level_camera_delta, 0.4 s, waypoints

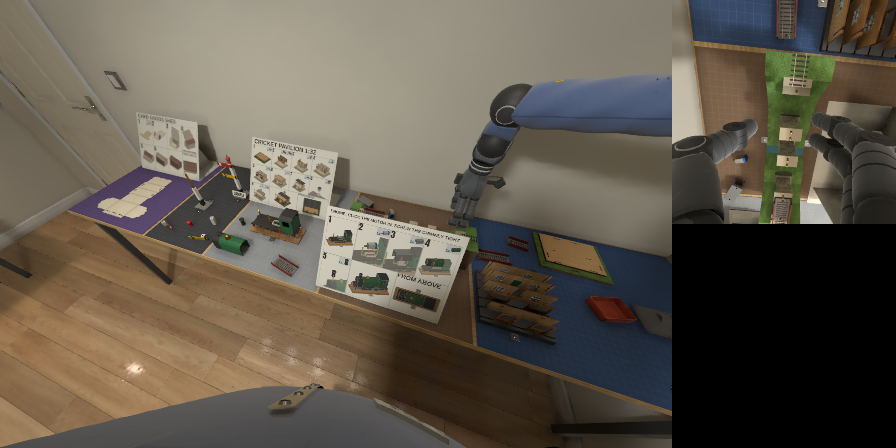R 414 552 558, -1 100 0, -30 0 -96, 69, tips 0 -47 176, 15 45 178, -15 45 178. Base. Camera 749, 0 74 68, 100 1 0

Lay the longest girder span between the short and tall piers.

R642517462500498499501t500500500i500500500m500500500 B500500500
